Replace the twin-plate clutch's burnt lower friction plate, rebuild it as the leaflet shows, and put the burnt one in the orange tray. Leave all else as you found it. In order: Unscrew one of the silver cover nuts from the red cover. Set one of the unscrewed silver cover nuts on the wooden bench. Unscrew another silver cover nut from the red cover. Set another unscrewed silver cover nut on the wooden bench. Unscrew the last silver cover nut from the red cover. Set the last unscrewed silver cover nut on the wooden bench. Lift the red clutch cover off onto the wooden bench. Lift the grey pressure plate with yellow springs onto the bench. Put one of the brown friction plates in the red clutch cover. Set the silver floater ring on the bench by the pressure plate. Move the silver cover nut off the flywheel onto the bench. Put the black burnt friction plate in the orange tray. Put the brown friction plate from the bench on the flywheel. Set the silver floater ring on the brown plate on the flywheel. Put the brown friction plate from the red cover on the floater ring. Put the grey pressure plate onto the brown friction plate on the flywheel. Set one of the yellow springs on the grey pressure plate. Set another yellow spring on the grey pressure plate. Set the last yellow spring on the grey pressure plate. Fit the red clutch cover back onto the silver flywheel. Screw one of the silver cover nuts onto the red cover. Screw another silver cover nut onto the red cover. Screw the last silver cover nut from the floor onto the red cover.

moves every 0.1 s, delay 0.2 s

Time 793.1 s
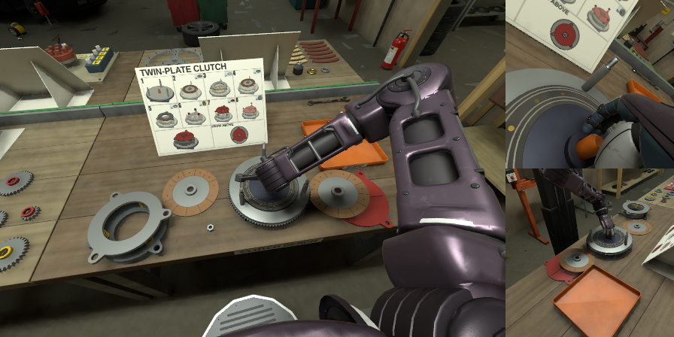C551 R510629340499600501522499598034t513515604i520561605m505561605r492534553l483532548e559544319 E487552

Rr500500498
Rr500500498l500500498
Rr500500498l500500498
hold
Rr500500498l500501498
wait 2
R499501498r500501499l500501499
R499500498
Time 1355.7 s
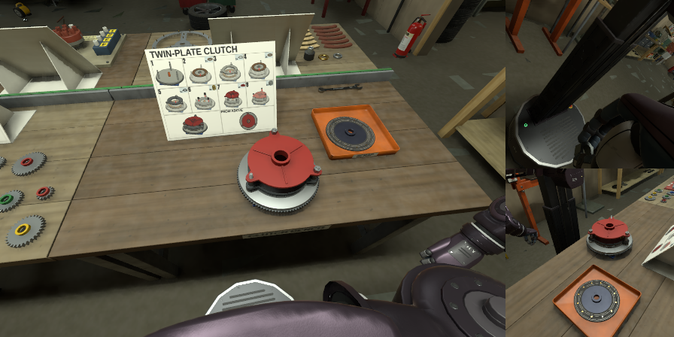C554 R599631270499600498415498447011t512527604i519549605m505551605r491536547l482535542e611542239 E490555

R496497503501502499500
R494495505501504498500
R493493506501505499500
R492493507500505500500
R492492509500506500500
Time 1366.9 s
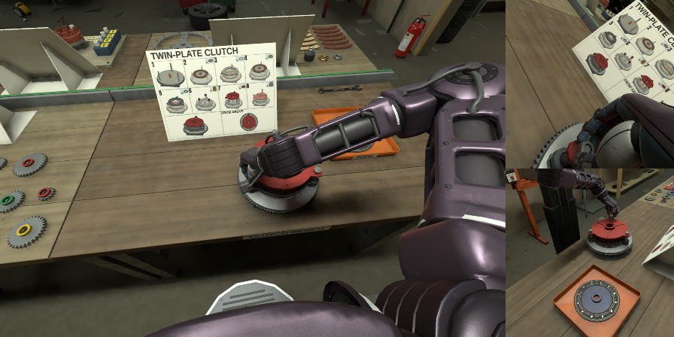C554 R495611325498600499464501593009t512528604i520548604m505552605r491536547l482535542e567543315 E490555

R499501500500545498500e428451509
R500501500501546498500e431458501
R500500500500543498500t501510496m500491496e445473496
R500500500500528499500e467486497
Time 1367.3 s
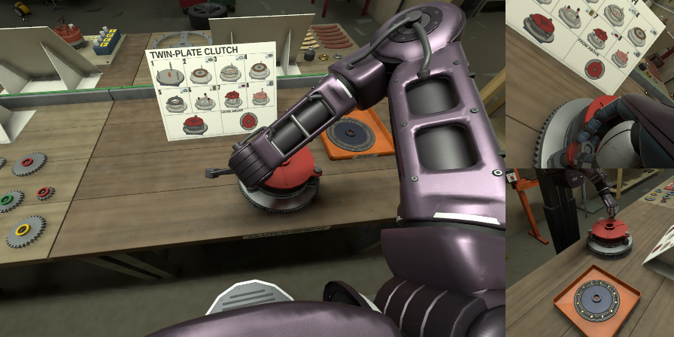C554 R495611326498600500526501596009t512528604i520548604m505552605r491536547l482535542e542527319 E490555

hold
hold
hold
hold
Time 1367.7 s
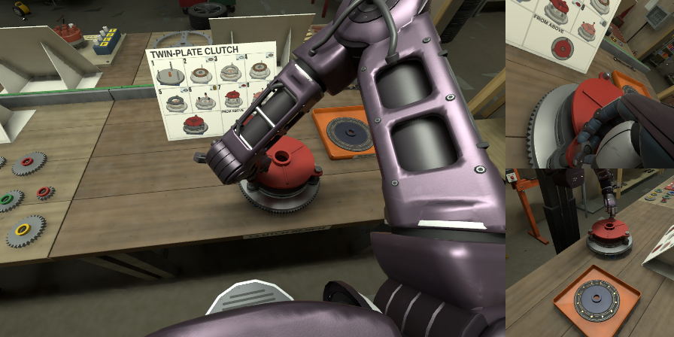C554 R495611326499600500549501587010t512527604i520548604m505551605r491536547l482535542e533524318 E490555

Rt500505499i499499500m500496499
Rt500499500i500499500m500499500
Rt500498500i500502500m500502500
Rt500496500i500504500m500504500
Rt500494500i500509500m500507500r500500501l500499501
Rt500494500i500509501m500506500r500499504l500498504
Rr500499503l500499503
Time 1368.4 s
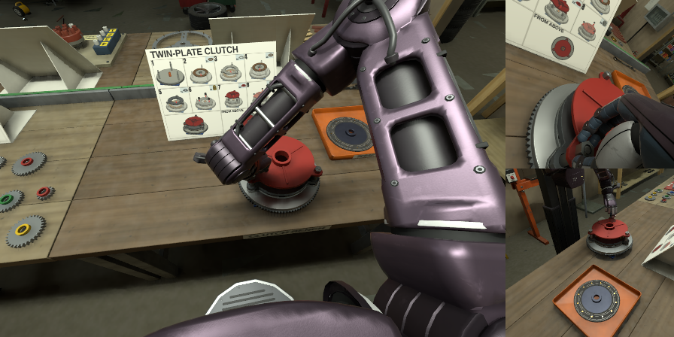C554 R496611326499600500549501587016t512524604i520551604m505554605r491536547l482535542e533524318 E490555

Rr500499505l500500504
Rr500500503l501499503
Ri500501500l501499503
Rr500500502l501499502
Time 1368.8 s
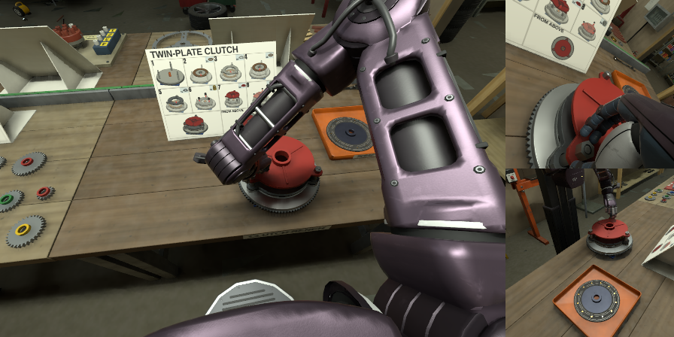C554 R495611326499600500549501587027t512519604i520559605m505559605r491535553l482534547e533524318 E490555

hold
Rl500500501
R499500499500497500500r500499501l500500501
R500500499500479500500e508490496
R500500499500458500500e521486494
R500499498500447500500e541494495
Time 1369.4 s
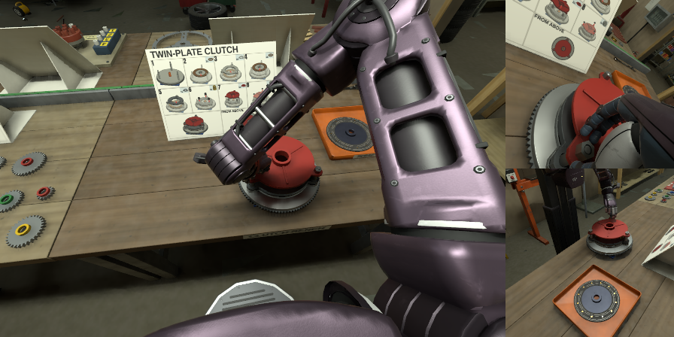C554 R495611326499600500548501588028t512519604i520559605m505559605r491534555l482533550e534524318 E490555

R500499498499445500500e564513496
R501499499500445501500e576527493
R502500499500445501500e573530487
R501500499500444501500e558523483
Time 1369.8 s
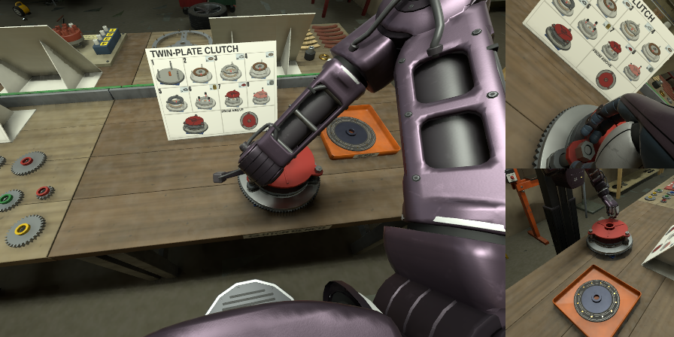C554 R495611326500600498474502597028t512519604i520559605m505559605r491534555l482533550e556525315 E490555

R500500499500447501500e536510485
R498498500501461502500e516498491
R498498501501476502500e501490497
R499499500500484501500e492485500
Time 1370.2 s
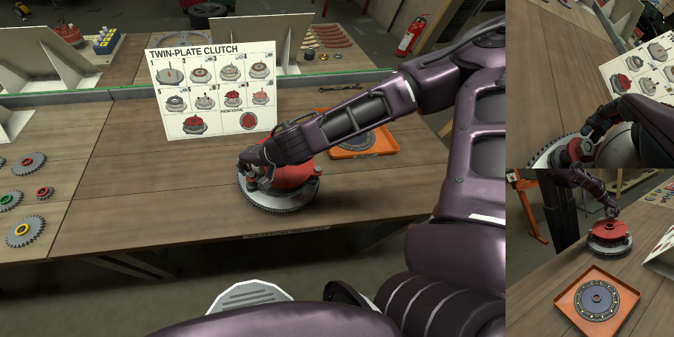C554 R496612325501600498419502558028t512519604i520559605m505559605r491534555l482533550e571530311 E490555

R500499500500486500500e486480500
R500500499499487500500e484481501
R500500499499486500500e488487501
R499499500500486499500e496497501
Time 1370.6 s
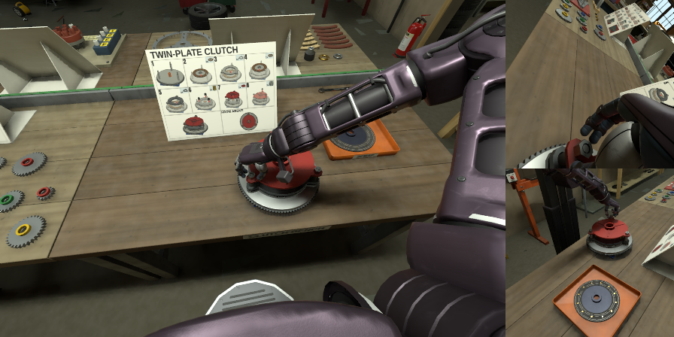C554 R496611326500600499405500530028t512519604i520559605m505559605r491534555l482533550e567523310 E490555

R499500500501484499500e510515501
R499500499501476500500e524540500
R500500499500467501500e523550501
R501500498499460501500e510544504
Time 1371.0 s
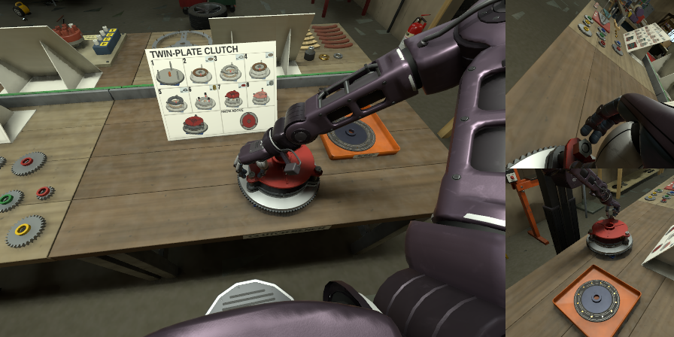C554 R496611326501600499400501509028t512519604i520559605m505559605r491534555l482533550e570529311 E490555

R500499498500454500500e491532510
R498500498500448500500e477524514
R498500499500445500500e467515516
R499499499500450501500e464506515
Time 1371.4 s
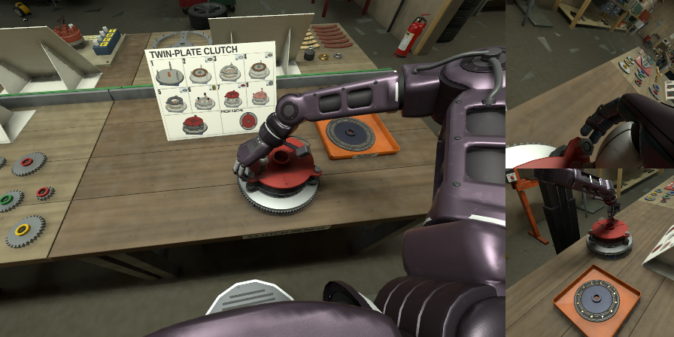C554 R496611326501600499408501461028t512519604i520559605m505559605r491534555l482533550e571541312 E490555

R500499499500470500500e478499508
hold
hold
hold
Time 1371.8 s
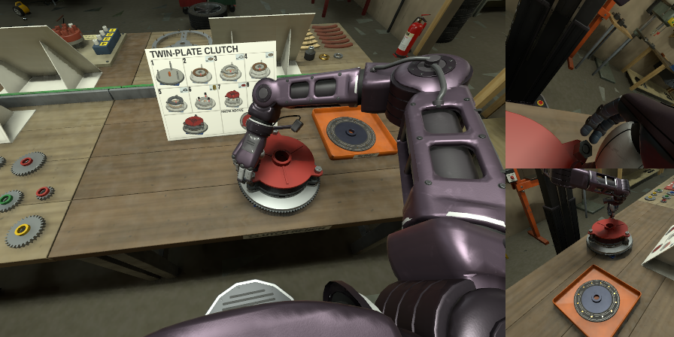C554 R496611325500600499451499413028t512519604i520559605m505559605r491534555l482533550e560544318 E490555

Rt501501500i500498500m501498500
Rt501508500i500493500m501493500
Rt501504500i500498500m500498500
Rt500503500i500496500m500495500
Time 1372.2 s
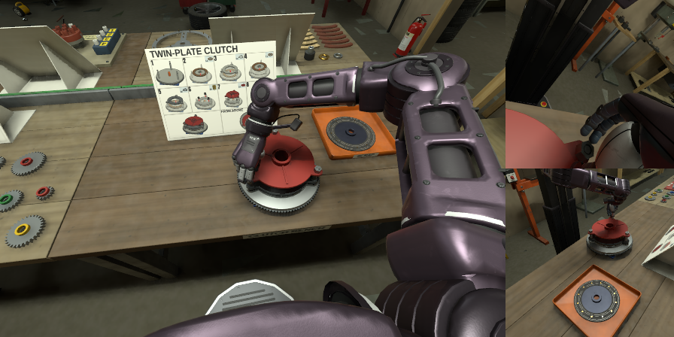C554 R496611326501600499451500413028t512519604i520559605m505559605r491534555l482533550e559544318 E490555

Rt500502500i500496500m500495500
hold
Rt500503501i500496500m499500500
Rt500503501i500498500m500501500
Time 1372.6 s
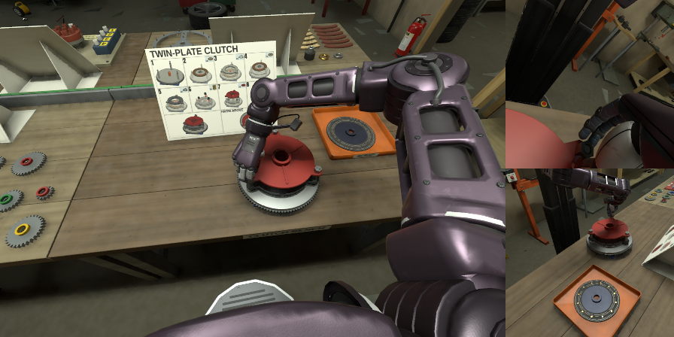C554 R496611326501600499451500413016t513524604i520553605m506553605r491534555l482533550e559544318 E490555

Rt499500500i500499500m500499500
Rt500504498i500498499m500495499l500500499
Rt501508497i499496499m500493498r500500497l500500498
Rl501500498
Rl501500498
